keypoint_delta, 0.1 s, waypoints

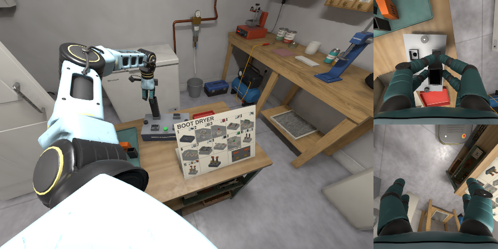R 414 289 -10, 0 100 0, -74 0 67, 112, tips 19 -66 131, 19 66 131, -19 66 131, -19 -66 131. L -210 472 617, -13 99 -2, -5 1 100, 3, tips 19 12 128, 19 -6 127, -19 -20 131, -19 19 130. Base. Head 42 48. Camera 703, 0 75 67, 100 0 0

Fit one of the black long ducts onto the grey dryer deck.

R500500499500500501500500501 L501508499498500504498501504t500501500i500500500m500514495r500487495 B501500500 E498500
